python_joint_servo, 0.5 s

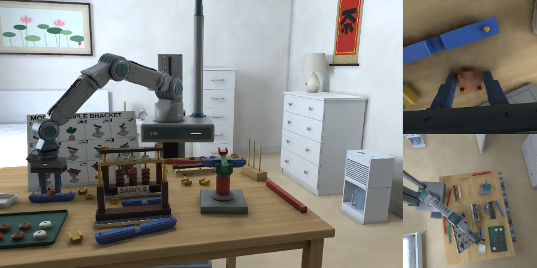R joints 32 69 -12 66 15 47 -41, 567 -400 775, 0 0 -100, -10 -99 0, 42. Torso joints 560. Base. Camera 1716 80 1217, -98 5 -20, 5 100 1
arm.servo_j([0.559, 1.205, -0.206, 1.145, 0.267, 0.815, -0.715])
arm.gripper.move(0.042)
torso.move(0.560)
base.move(0.000, 0.000, 0.000)

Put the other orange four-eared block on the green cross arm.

arm.servo_j([0.561, 1.205, -0.206, 1.147, 0.267, 0.813, -0.716])
arm.gripper.move(0.029)
